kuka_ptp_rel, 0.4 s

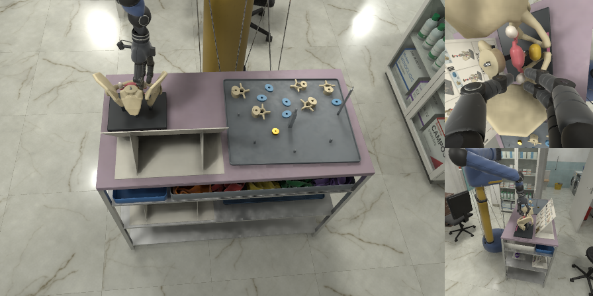R joints 88 133 -111 128 -60 -23 -48, 167 -765 1059, 15 -20 -97, -59 77 -25, 18, tips 0 -21 176, 15 20 178, -15 20 178. Torso joints 947. Base. Camera 1012 -1221 2159, -34 38 -86, 67 74 6

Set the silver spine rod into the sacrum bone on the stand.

PTP_REL {A1 -0.18, A2 0.11, A3 0.80, A4 0.32, A5 -0.64, A6 0.32, A7 0.42}
GRIP(21.7)
SET_middle({middle_x 0.0, middle_y -1.1, middle_z -0.2})
SET_torso({t1 -1.1})
